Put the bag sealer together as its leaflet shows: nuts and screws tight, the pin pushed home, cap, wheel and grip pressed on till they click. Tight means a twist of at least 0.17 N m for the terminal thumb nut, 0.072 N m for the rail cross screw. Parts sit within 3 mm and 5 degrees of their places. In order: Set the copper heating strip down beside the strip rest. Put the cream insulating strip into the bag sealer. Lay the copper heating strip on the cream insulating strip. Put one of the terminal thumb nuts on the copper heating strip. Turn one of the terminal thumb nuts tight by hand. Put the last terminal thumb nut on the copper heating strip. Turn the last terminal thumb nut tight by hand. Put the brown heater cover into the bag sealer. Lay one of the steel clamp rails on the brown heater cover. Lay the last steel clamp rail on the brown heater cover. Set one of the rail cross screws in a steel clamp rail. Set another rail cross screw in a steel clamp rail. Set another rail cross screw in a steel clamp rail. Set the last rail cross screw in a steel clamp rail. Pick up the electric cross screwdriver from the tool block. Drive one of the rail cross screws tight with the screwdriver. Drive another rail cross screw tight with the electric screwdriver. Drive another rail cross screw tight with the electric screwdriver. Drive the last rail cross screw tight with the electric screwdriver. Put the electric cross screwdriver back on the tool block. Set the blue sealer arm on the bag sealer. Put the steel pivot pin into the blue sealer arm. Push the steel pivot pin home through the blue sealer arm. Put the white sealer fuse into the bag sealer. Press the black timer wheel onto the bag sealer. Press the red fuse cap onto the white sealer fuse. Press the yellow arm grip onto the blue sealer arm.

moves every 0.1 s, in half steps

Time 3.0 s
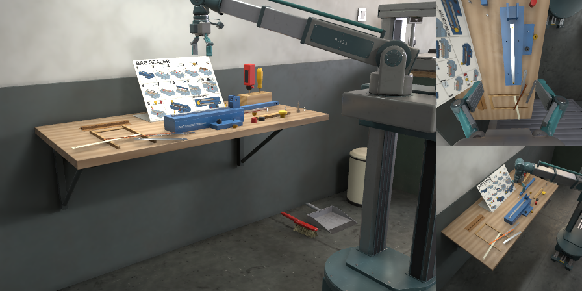C516 R484527689500600500557500418096e506476680

hold
B505500500
B518500500
B534500500
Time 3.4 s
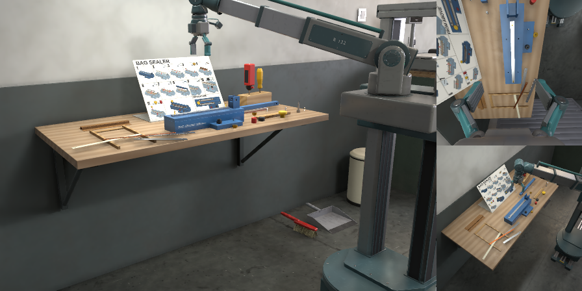C516 R480526687500600500557500418096e504476678

B543500500
B542500501
B532500501
B515500500
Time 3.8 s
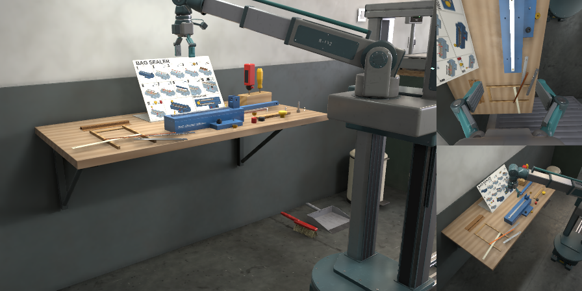C516 R466527677500600501557500418096e490476668

hold
hold
hold
hold
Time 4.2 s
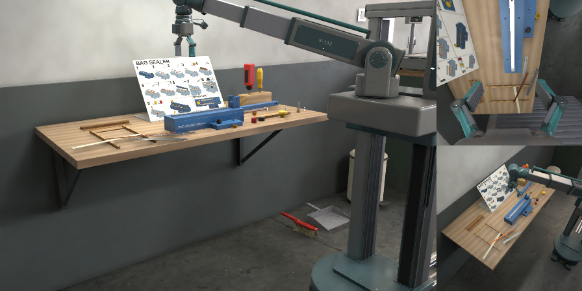C516 R467527677500600500557500418096e490476668

hold
hold
R500500500500540500500
R500500500500580500500
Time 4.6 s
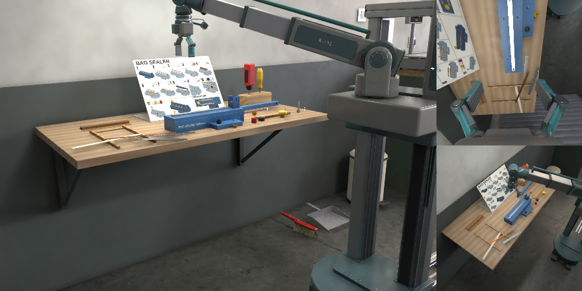C516 R467527677500600500549500413096e490476668

R500500500500612500500
R500500500500624500500
R500500500500628500500
R500500500500630500500
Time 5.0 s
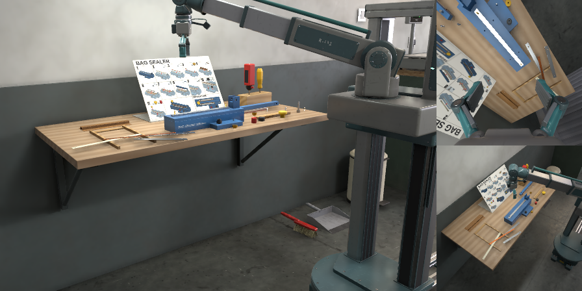C516 R468527677500600500484500401096e490476668

R500500500500630500500
R500500500500630500500
R500500500500630500500
R500500500500630500500
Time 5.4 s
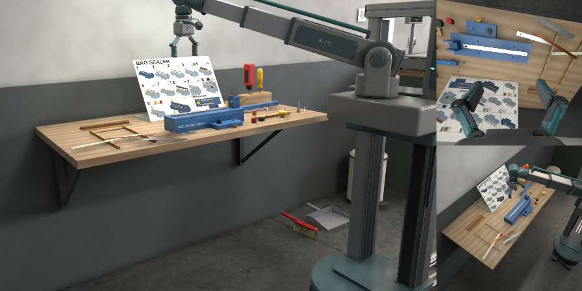C516 R468527677500600500423500436096e490476668

R500500500500630500500
R500500500500630500500
R500500500500630500500
R496504495500626500460
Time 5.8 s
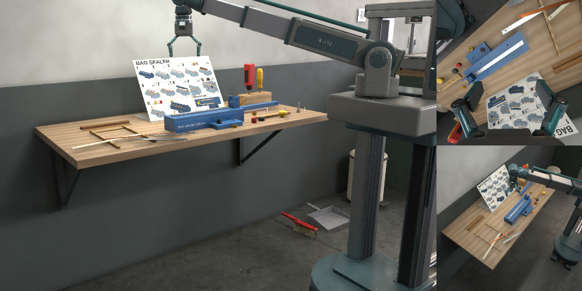C516 R468527677501600500400501503096e490476668

R481518475496604501460
R459536451494580502460
R442558431492560503460
R432576420493550505460
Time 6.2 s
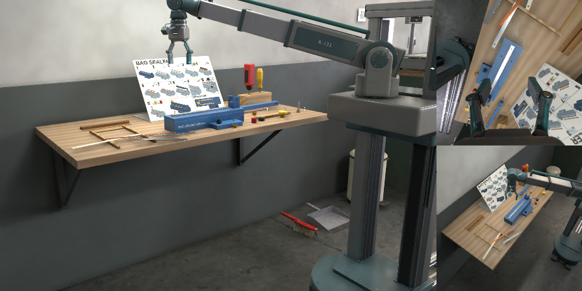C516 R462533669499600497412501547064e486480664

R430588414491548505460
R428594411492548507467
R428594411492548507500
R429594413492548507500
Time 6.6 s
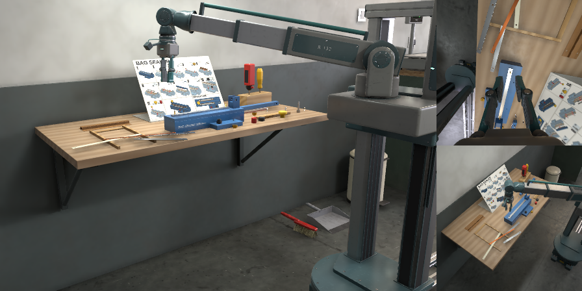C516 R450548655495600494427500568024e478493653

R430596416492546507500
R431596418493546509500
R432600420493546509500
R434602419495546510500
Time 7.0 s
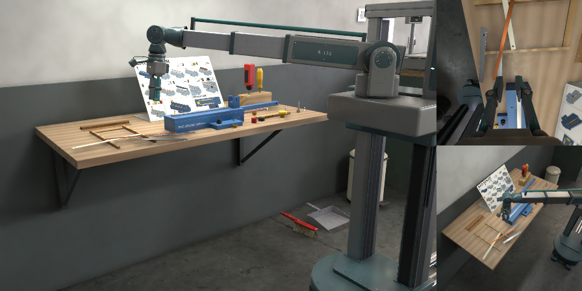C516 R439563642489599492447501585024e470507643

R434604419495546510500
R435604423497542510500
R446590436496536508500
R459572455498526505500
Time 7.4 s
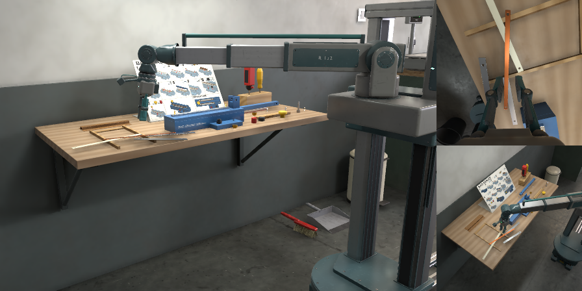C516 R429579630483598494467500595024e464521632

R476550474
R490532489499508503500
hold
R499506498
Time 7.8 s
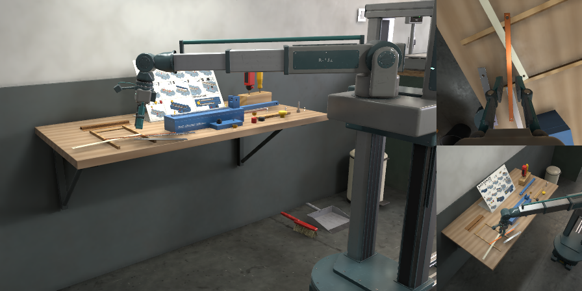C516 R427585628481598494472501596024e462528629

hold
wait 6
R500510500
R501520502
R501530502
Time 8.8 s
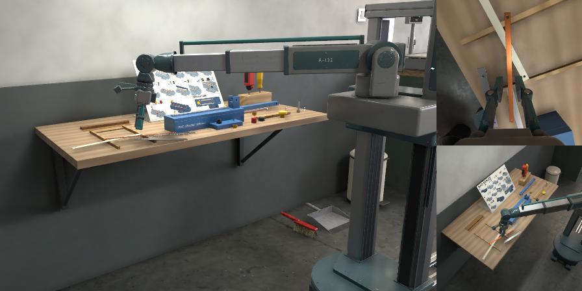C516 R427586628481598494472501596024e462529629

R501532502
R501534502
R501532502
R501526502
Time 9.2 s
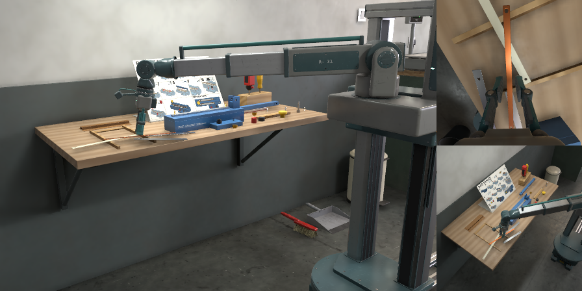C516 R427591628481598494472501596024e462533629

R500518500
R500510500
hold
hold
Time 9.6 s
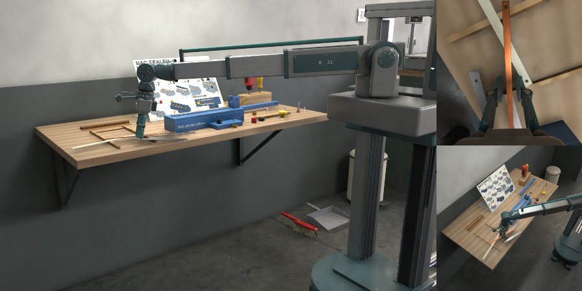C516 R427593628481598494472501596024e462535629

R500500500502500499476
hold
hold
hold
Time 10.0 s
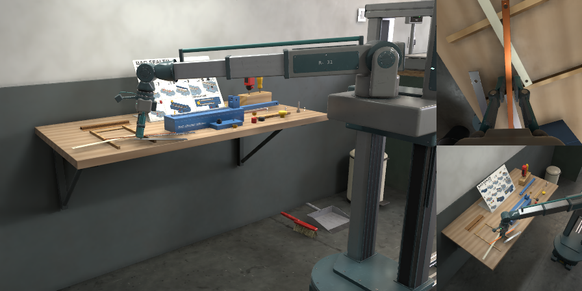C516 R427593628481598495472500596012e462535629

hold
hold
hold
hold
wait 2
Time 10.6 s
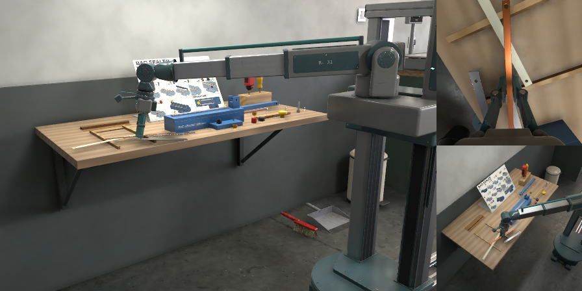C516 R427593628481598495472500596011e462535629

R490482508
R477468519
R451466543
R429476563501500502500
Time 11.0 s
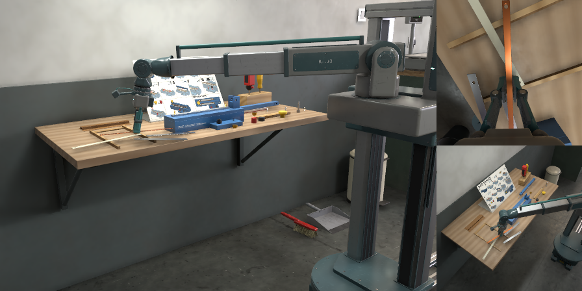C516 R422589632481598495472500596011e459532631

R418494575501500504500
R421506577503500503500
R438514560503500503500
R454518544
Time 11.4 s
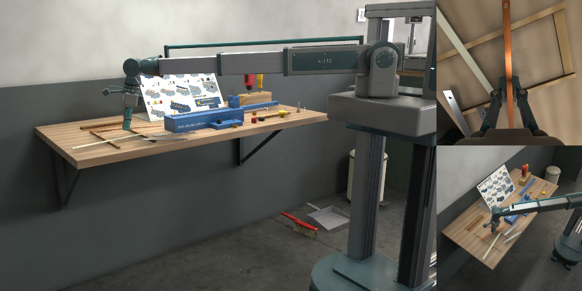C516 R411590643480598496472499596011e447532641

R473520526
R486520514
R496516506
R499514503
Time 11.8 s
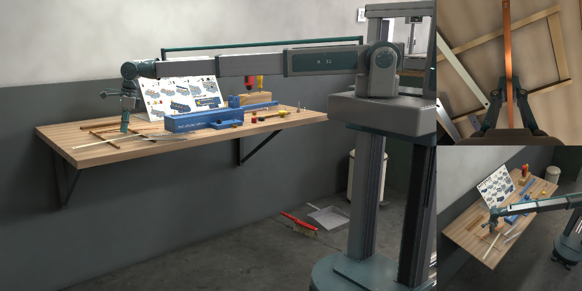C516 R408593646479598496472498596011e444535644

hold
hold
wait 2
R500500500500500500514
R500500500500500500513
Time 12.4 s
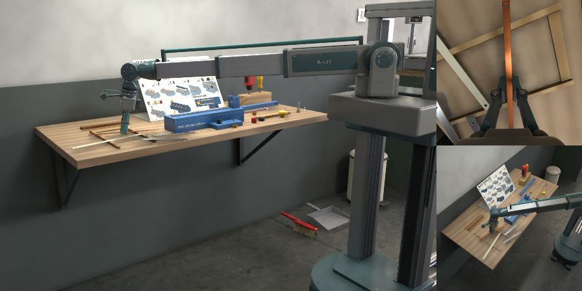C516 R408594646479598496472498596011e444536644

hold
hold
hold
hold
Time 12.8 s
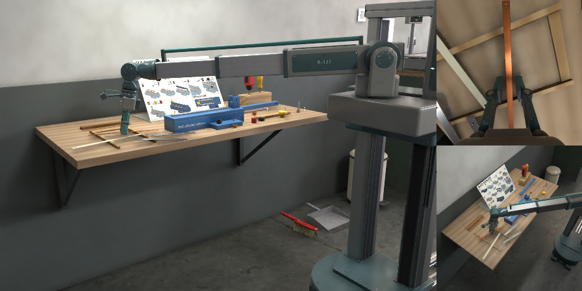C516 R408594646479598496472498596024e444536644

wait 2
R495482487500496500504
R487464469500490500500
R472452433498478501500
R459452402498468501500
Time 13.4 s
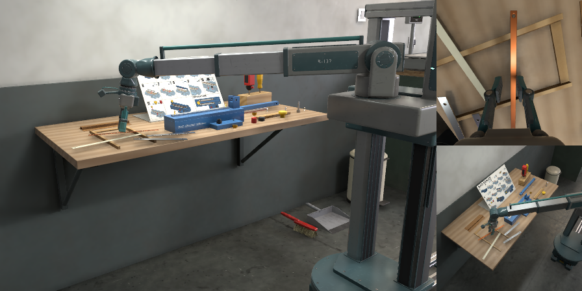C516 R406590641479598495468498595028e442532641

R448458381497460499500
R442466370497456499500
R440474366497456499500
R443482367497456499500
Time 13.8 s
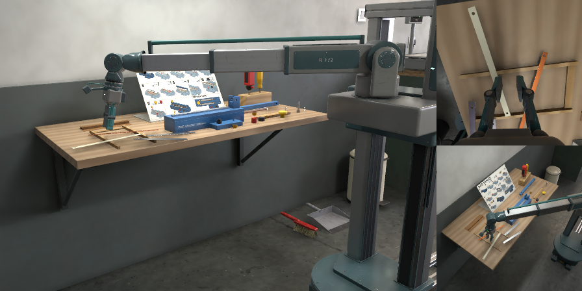C516 R399584625481598490450499586028e433527626

R451494386497462499500
R462504410497470499500
R476512445499482498500
R488514472
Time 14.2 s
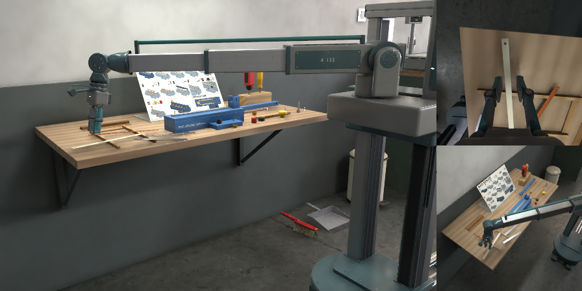C516 R391583606485598486433500574028e424527614

R496512489500496500500
hold
hold
R500500500
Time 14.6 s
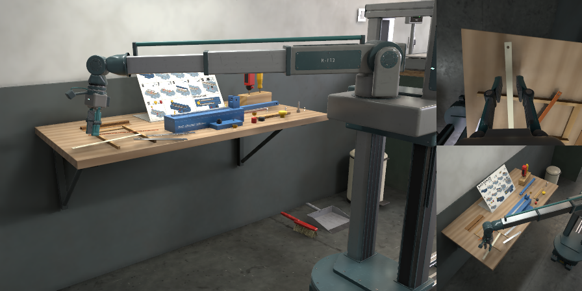C516 R390585605485598485431500573028e423528613

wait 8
R500510500
R499518498
R499528498
R499530498
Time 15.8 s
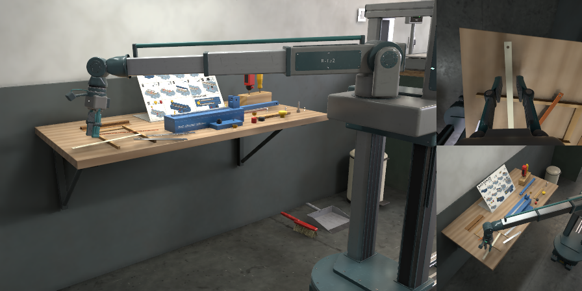C516 R390587605485598485431500573028e423530613

R499534498
R499534498
R499528498
R499518498
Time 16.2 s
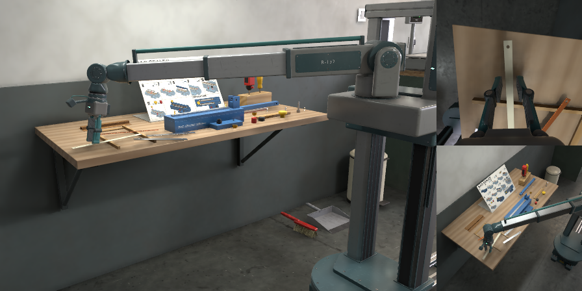C516 R390592604485598485431501573028e423535613

hold
R502504499
R500502500500500500479
hold
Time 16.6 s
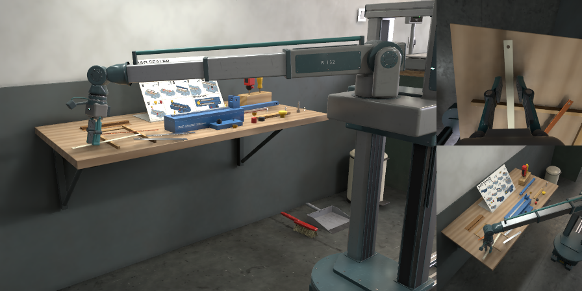C516 R390593604485598485431500573028e423536613

R500500500
hold
hold
hold
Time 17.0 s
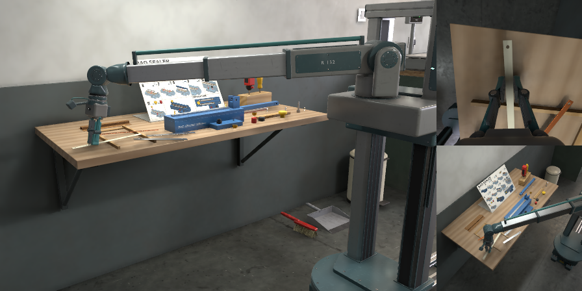C516 R390593604485598485431500573015e423536613

hold
hold
R501472502
R506444506500502500500
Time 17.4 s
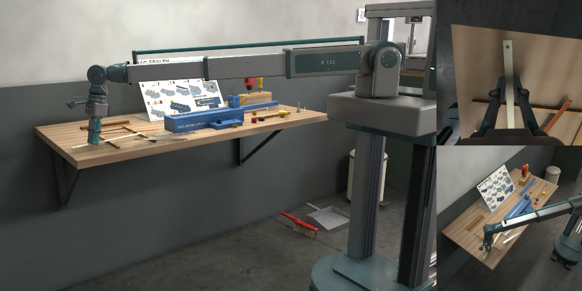C516 R390592604485598485431500573015e423535613

R527416522
R551406542500504500500
R573414563
R589426579500504500500
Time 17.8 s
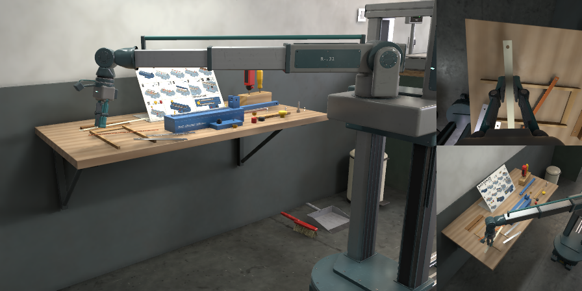C516 R398578611485598486433500574015e430523617

R603444587500506500500
R608456591500506500500
R613466594500506500500
R613474594499506498500
